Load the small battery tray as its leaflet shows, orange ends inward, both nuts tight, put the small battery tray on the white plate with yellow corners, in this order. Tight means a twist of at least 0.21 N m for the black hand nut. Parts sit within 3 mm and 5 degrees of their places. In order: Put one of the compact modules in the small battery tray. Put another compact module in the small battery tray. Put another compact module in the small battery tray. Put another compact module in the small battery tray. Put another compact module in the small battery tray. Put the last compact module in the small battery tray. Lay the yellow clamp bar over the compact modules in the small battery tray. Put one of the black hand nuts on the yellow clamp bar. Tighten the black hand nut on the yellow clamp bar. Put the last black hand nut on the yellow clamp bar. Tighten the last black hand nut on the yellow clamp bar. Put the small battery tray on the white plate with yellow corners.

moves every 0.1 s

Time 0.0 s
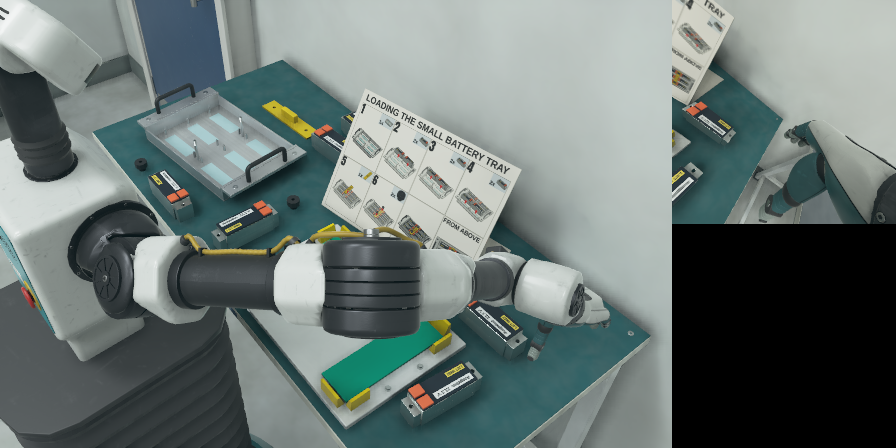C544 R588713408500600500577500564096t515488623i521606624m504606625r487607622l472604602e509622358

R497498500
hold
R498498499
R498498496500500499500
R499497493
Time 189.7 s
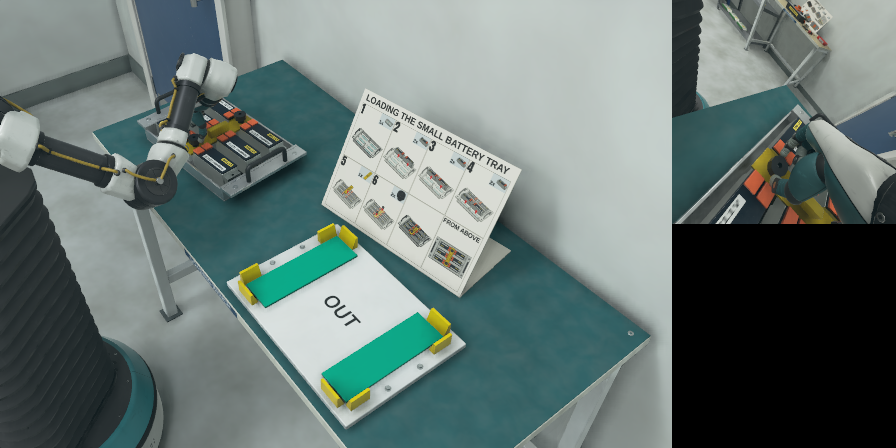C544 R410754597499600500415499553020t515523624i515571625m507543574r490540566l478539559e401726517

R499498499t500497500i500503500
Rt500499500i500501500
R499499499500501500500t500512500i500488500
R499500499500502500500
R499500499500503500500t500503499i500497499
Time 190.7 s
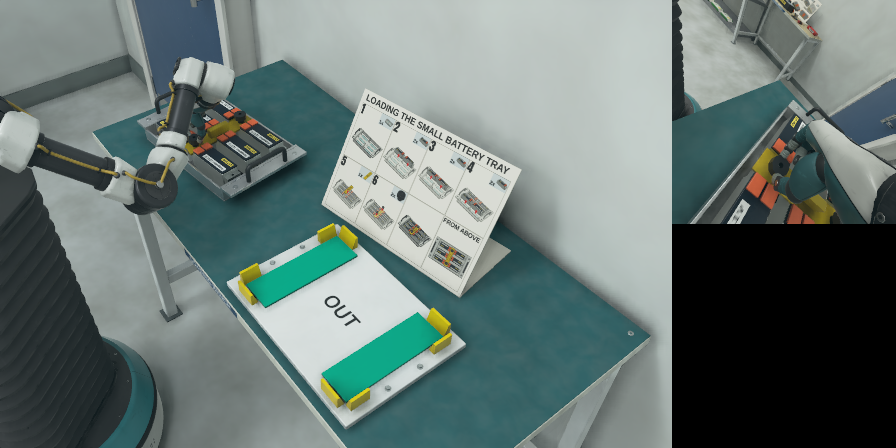C544 R410754596500600500423500563012t513527624i516565625m507544571r490540562l479539557e402727513

R499498500500517500500t506530489m500500497r500500497l500500498
R498498498500518501500m500500497r500500497l500500498
R497497499501518500500t508529489m500500497l500501498
R498497501500518500500t507527490i488484493m500500497r500501497l500501498
R498497502500517500500
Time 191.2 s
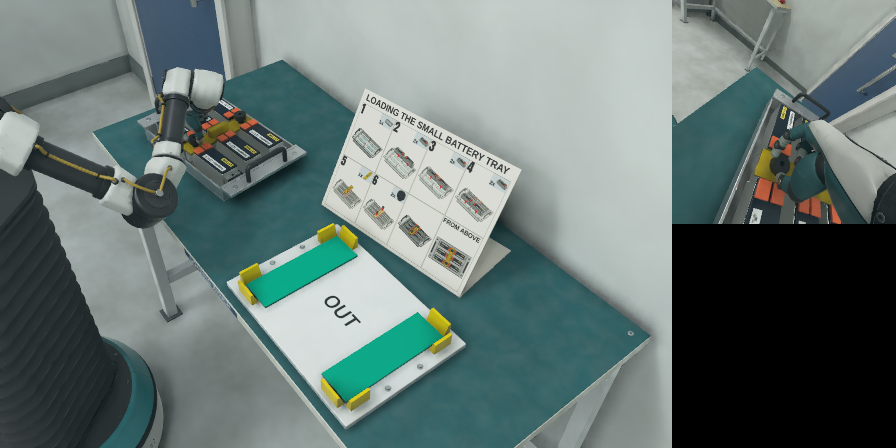C544 R410755595499600499445500584005t507531623i529559624m507544566r490540558l479540553e404726504

R499497503501518500500i490482492m500501498l500501498
R503497505501519499500t514525491i495479490m500501498r499501499
R501500503500497500500
R504500503500490499500
Rr500502499l500501499
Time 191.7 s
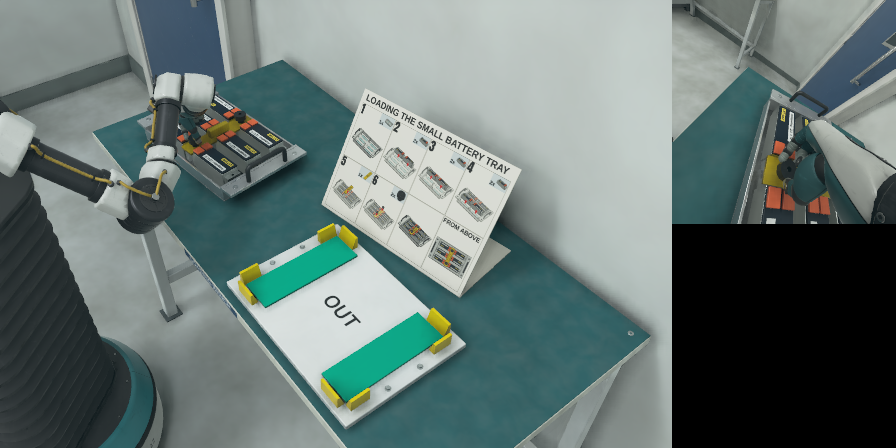C544 R407755595497600499451500587009t496528621i516559623m507545563r490542556l478541551e404726501

hold
hold
R506498503t514520496i502486494
Rt504506500i500496499
R505496503t499498500i499501500r500499500
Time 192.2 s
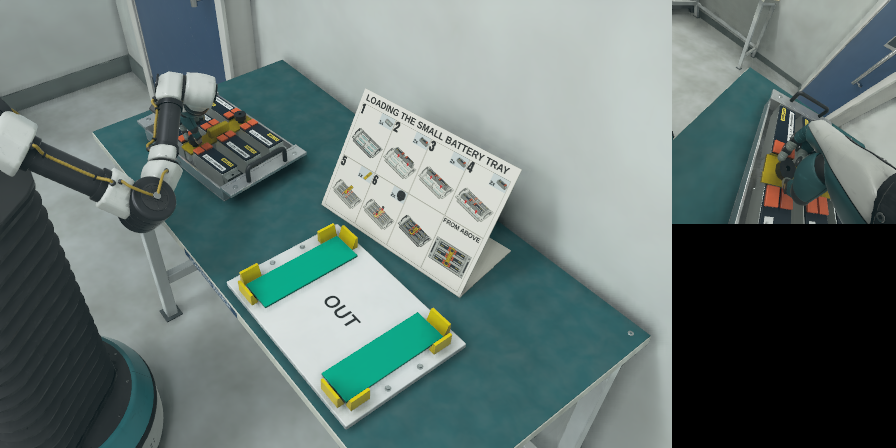C544 R407755595497600499451500587009t497528621i518559624m507545563r490543556l478542551e404726501

R505495503500501499500t499496500i499503500
R505495503500497499500t501493500i499506500m500500501r500499501l500499501
R505495504501491499500t509487502i497518501m500499505r500499502l501498503
R504495504501480499500t513491502i497521501m500500506r500498506l501498505
R500498502501471500500t513495502i497515500m500500506r500499504l500499503
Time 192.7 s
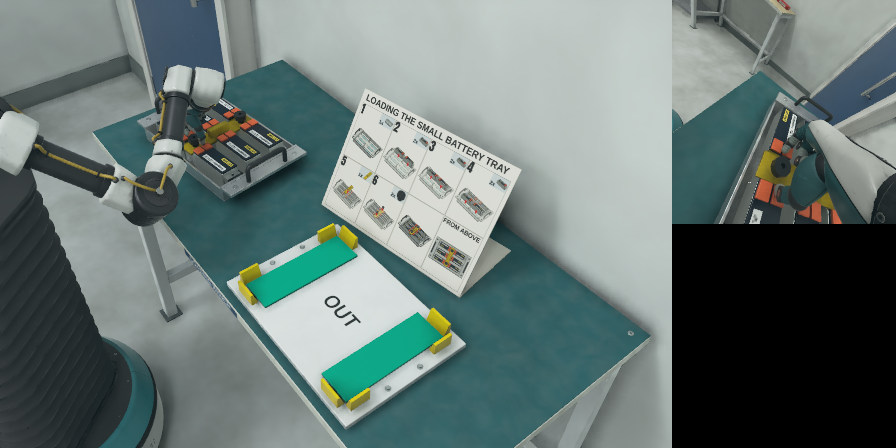C544 R409754595498600499436500577031t507516623i515579625m507544568r490541560l478540554e404726505

R498498500501472500500t509500501i499502500m500500506l501498503
R497498500501478500500t505501501i500496501r500500502l501498503
R498498499500487500500t503501501
R499498499500493500500m499500501r500500502
R499498499500497500500r500500502l500501501
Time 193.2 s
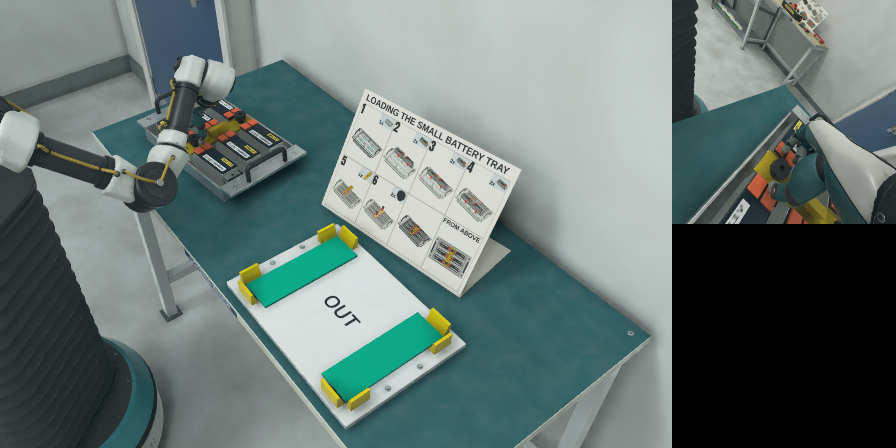C544 R409754596498600499417499555029t514516625i515577626m506544573r490541563l479538558e402726515

Rt501500500m500500501r500500502
Rr500500502l500501501
Rr500500502l500500501
R499498499
R500498500500499499500
R501497501
R501497502501498499500
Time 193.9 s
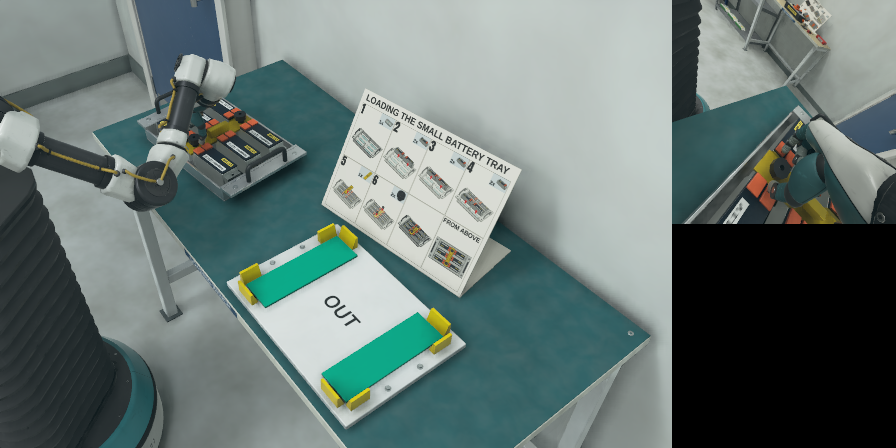C544 R409754596499600499416499554029t515516624i515577626m506544574r490540566l479539559e401726516

R501497502
hold
R499498500500500499500
hold
hold
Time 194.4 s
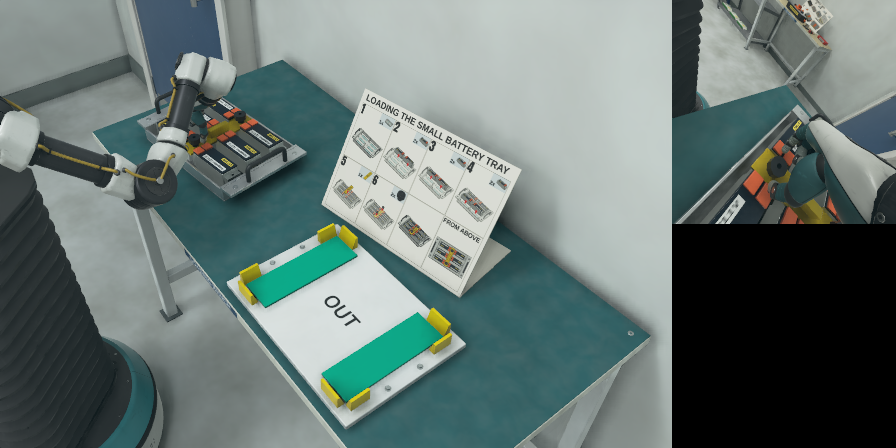C544 R410753597500600500415500553029t515516624i515577626m506544574r490540566l479539559e401726517

R499499499t500504500i500496500
Rt500506499i500493499m500500499r500500499
R499500498t500503500i500497500m500499500r499500500
R499500499t500507499i500493499m500500499r500500499
Rt500499500i500501500m500500501r500500501
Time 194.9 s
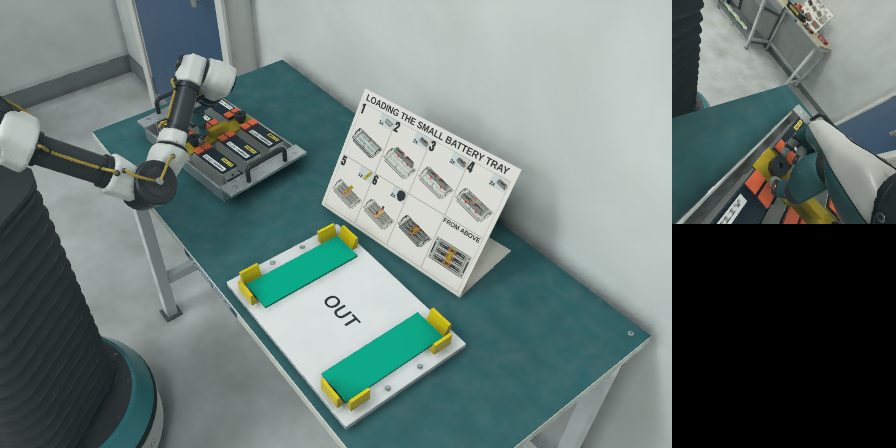C544 R410754596500600500415500553021t515522624i515571625m506543574r490540566l479539559e401727516

Rt500499500
R499498499
hold
hold
R499499499500501500500t500511500i500489500
R499500499500502500500
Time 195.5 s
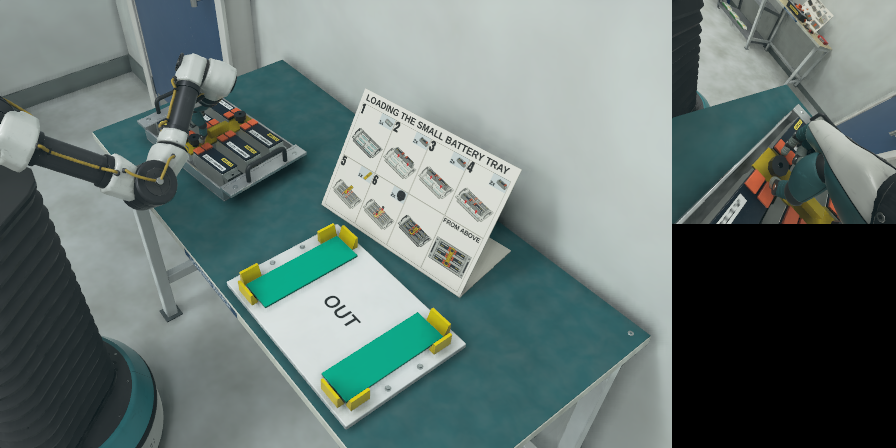C544 R410754596500600500415500553019t515523624i515570625m506543575r490540566l479539559e401727516

R499500499500503500500t500502500i500498500
R499499500500504500500t501511497i502489497m500500498r500500498l500501499
R499499500500507500500t503522493i504478492m500500497r500500497l501500497
R499499499500510500500t503529489i504472488m500500497r500500497l501501497
R498498499500513500500m500500497r500500497
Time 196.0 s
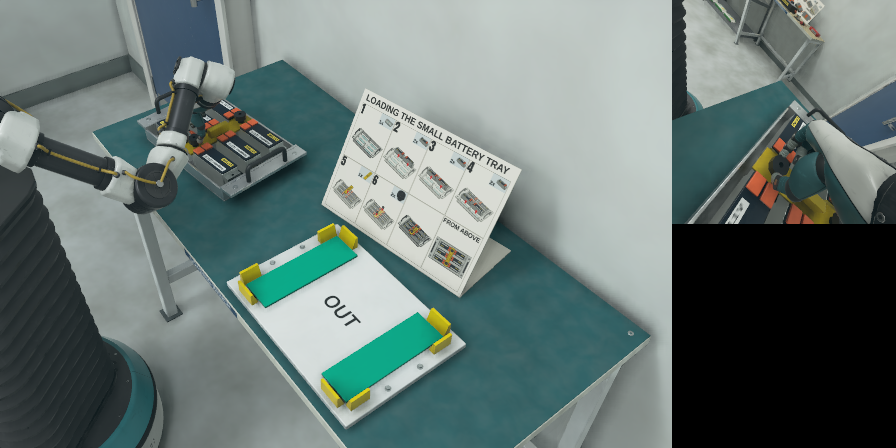C544 R410755596500600500420500560012t515527624i516566625m507544572r490540564l479539557e402727513

R499498500501516499500t505530489i505472489m500500497r500500497l501500498
R500498500501518499500m500500497r500500497l500500498
R499498500500518500500m500500497r500500497l500500498
R499498499500518500500t509530488i501472488m500500497r500500497l500500498
R498498499500518500500
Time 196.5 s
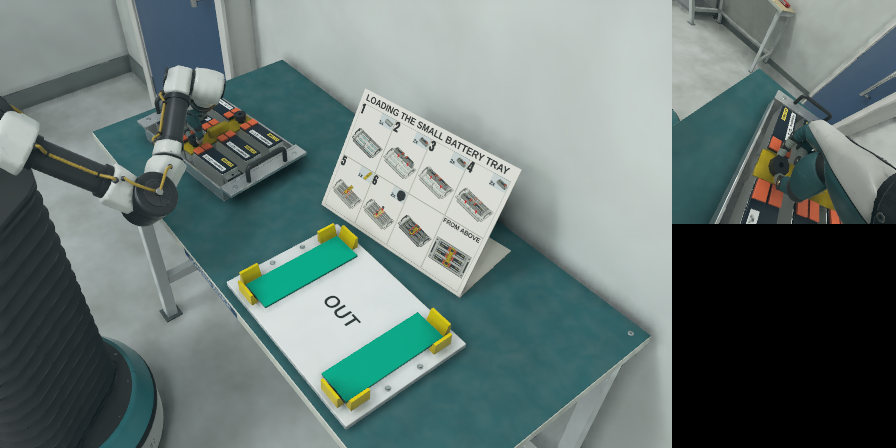C544 R410755596500600500442500582011t509528624i519565625m507544567r490540559l479540554e403726505

R499498500500518499500t512530488m500500497r500501498l500501498
R502498501500518499500t517531488i505473489m500500497
R500499500500498500500t519531489i504475490m500501498r500501498
hold
Rt521531488m500501499r499501499l500501499
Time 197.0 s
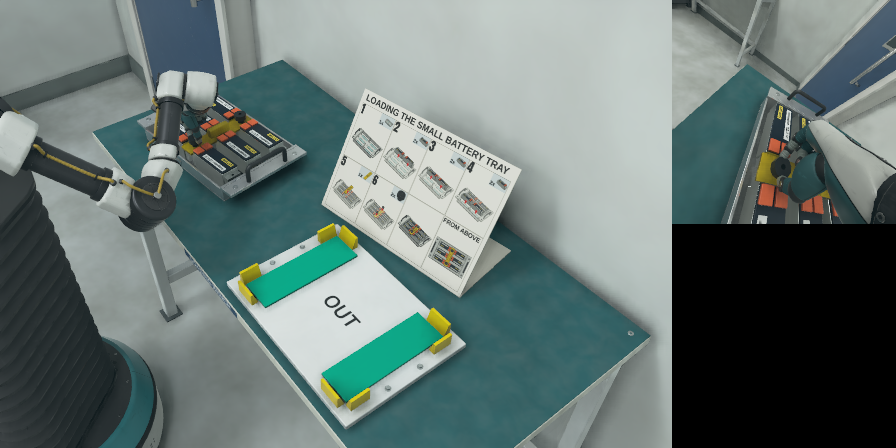C544 R409755596499600500450500587012t506527623i515565625m507544563r490541557l478541552e403726502

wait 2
Rt514526492i503480493r500501500
R499498500t507510498i501492498
R499496500t500499500i500501500r500499500
R499494500t501497500i500503500r500499500
R499491500t501495500i499505500
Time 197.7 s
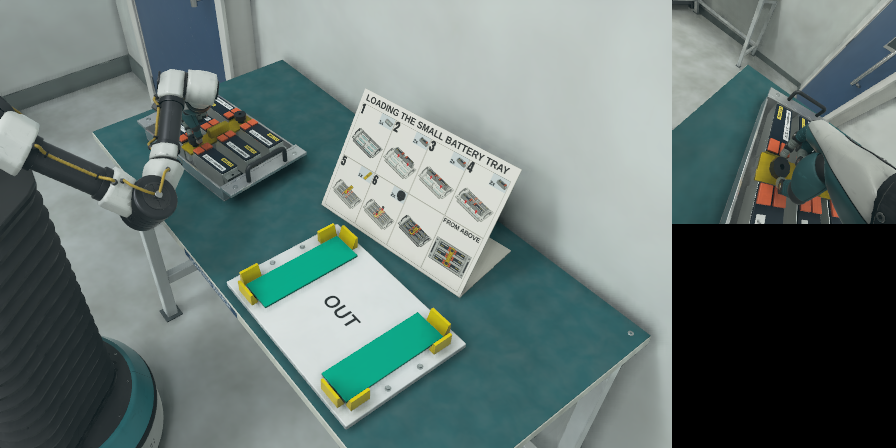C544 R409754596500600499451500587017t506525623i515568625m507545563r490541556l478542551e404726502

R498486502500500500500t505486500i500514500m500499505r500499502l500499501
R494479508500498500500t506488500m500498507r500499506l501498506
R489473515500496500500t506493501i500506500m500498508l500499504
R483472527500493500500t504499501m500500506l500499502
R478475536500491499500t503501501r500500502l500500502
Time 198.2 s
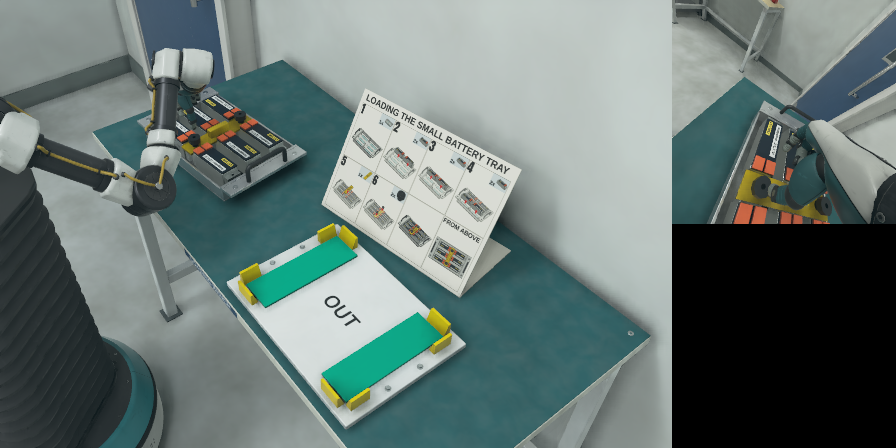C544 R406744602500600500446500584033t513513624i515580625m507543572r490540562l478540555e401728514

R473482543500489499500m499501502r500500502
R472488544500489499500r500500502
R475492539500490500500m500500501r500500502l501500502
R481495528501492500500r500500502
R490497515
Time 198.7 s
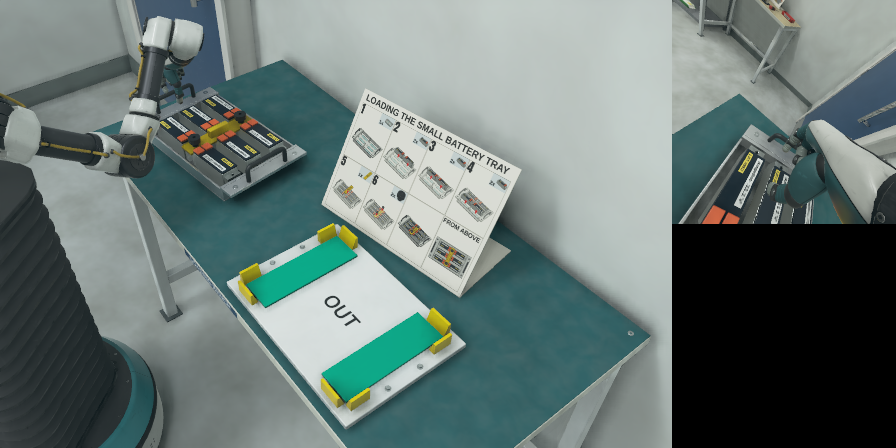C544 R393739623500600500432500573032t515514625i515579625m506544574r490540565l479540558e383728544

R496498504l500500501
R499498499500500499500
hold
hold
B499499500
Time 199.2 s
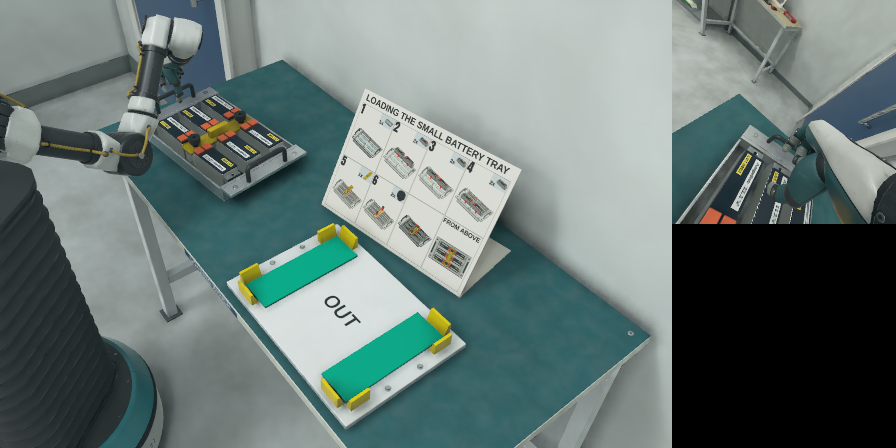C544 R393739623500600500432500573032t515514625i515579625m506544574r490540566l479540559e382728545

B497495498
R499498499 B494490496
B491484494
B488478492
B485473490
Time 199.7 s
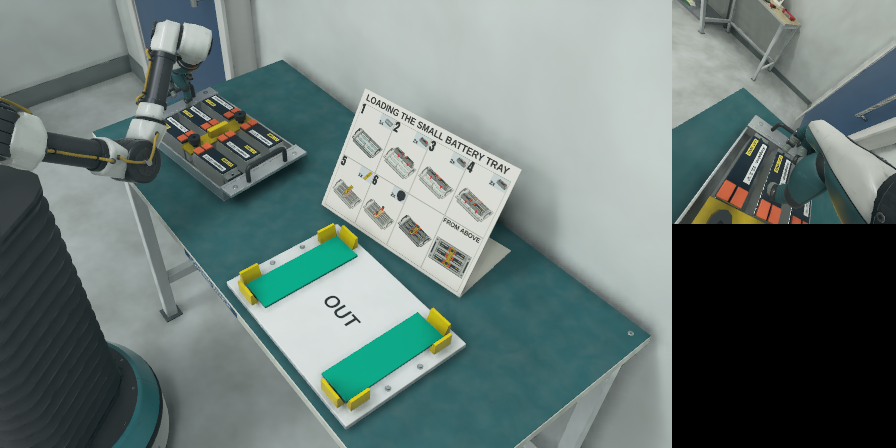C544 R400739617501600500433501574032t515514625i515579625m506544574r490540566l479540559e388728538

B483470489
B480466488
B478463486
B477461485
B476458484
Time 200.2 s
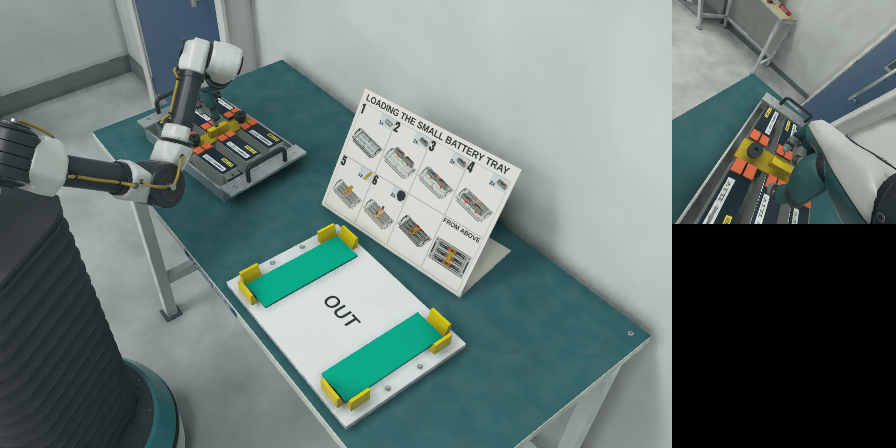C544 R423739594500600500437500578032t515514625i515579625m506544574r490540566l479540559e404728519

B476458484
B476458484
B476459485
B477461486
B478462486
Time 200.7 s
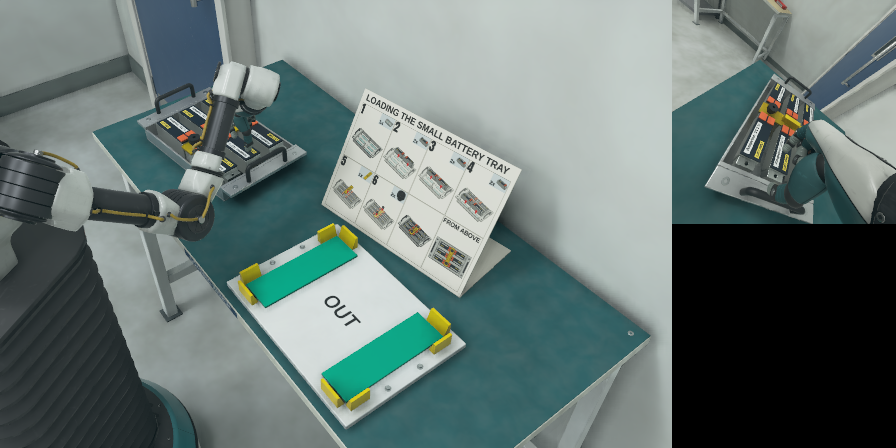C544 R446739569500600500441500581032t515514625i515579625m506544574r490540566l479540559e423728495

B480465487
B483470488
B485473490
B488478492
B490484494
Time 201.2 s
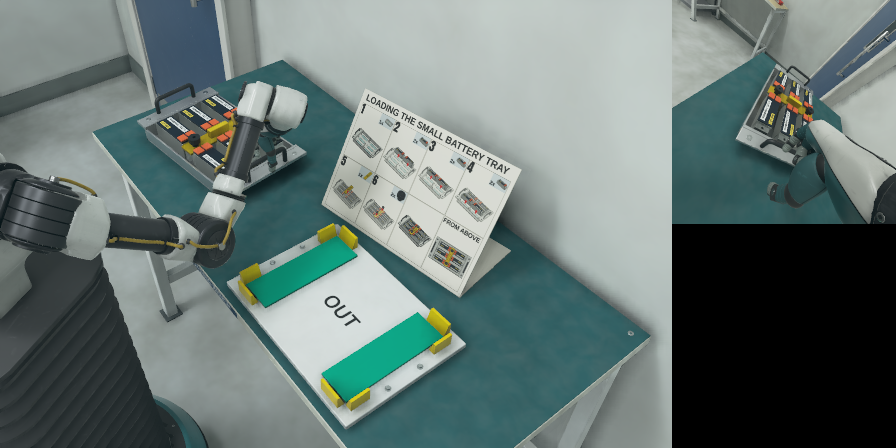C544 R460739551500600500444500583032t515514625i515579625m506544574r490540566l479540559e435728478

B493489496
hold
hold
hold
hold
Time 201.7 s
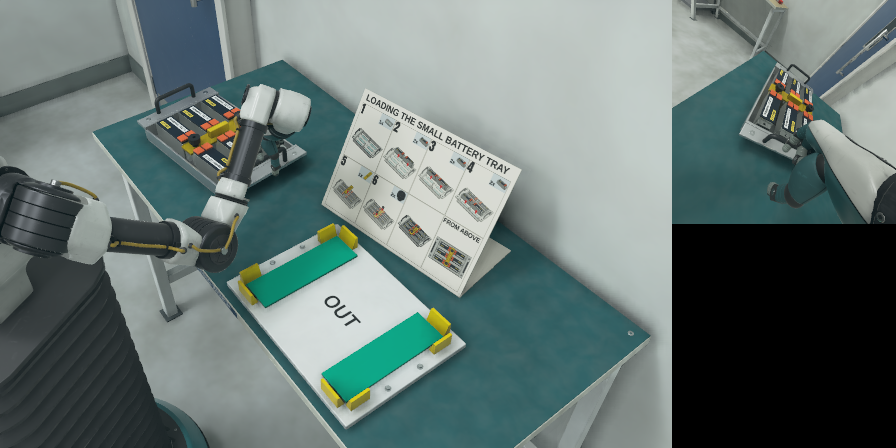C544 R461739549500600500445501583032t515514625i515579625m506544574r490540566l479540559e437728474

hold
hold
hold
hold
hold
